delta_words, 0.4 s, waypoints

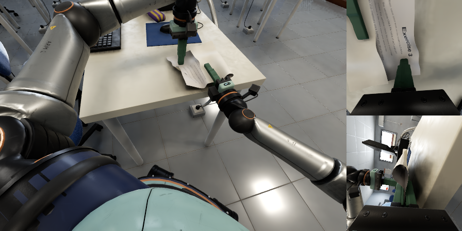R 121 315 415, -27 0 96, 12 99 3, 2. L 29 329 476, -2 100 1, -97 -2 -26, 0. Camera 1083, 0 83 56, 100 0 0

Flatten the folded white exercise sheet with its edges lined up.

R right 0 tipaway 0 open 2 L right 3 up 31 tipaway 0 open 1
